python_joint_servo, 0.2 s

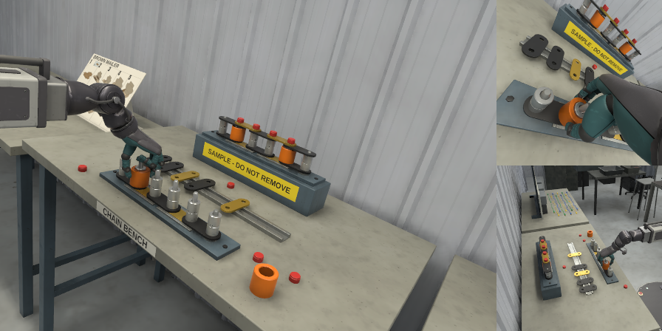R joints -5 89 23 -11 -53 18, 663 35 908, 0 0 -100, 98 -18 0, 44, tips 16 15 122, 24 73 123, 6 74 123, -8 28 65, -17 30 57. Torso joints 617. Base. Camera 178 -720 1311, 73 59 -35, 68 -71 21
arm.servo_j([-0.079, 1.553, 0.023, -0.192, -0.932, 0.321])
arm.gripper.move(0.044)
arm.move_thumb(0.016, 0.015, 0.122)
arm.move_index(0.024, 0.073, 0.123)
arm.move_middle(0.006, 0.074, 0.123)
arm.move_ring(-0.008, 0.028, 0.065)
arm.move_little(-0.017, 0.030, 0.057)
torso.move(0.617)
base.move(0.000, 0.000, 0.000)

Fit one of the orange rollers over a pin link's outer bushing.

arm.gripper.move(0.046)
arm.move_thumb(0.016, 0.013, 0.122)
arm.move_index(0.024, 0.076, 0.123)
arm.move_middle(0.006, 0.075, 0.123)
arm.move_ring(-0.008, 0.029, 0.065)
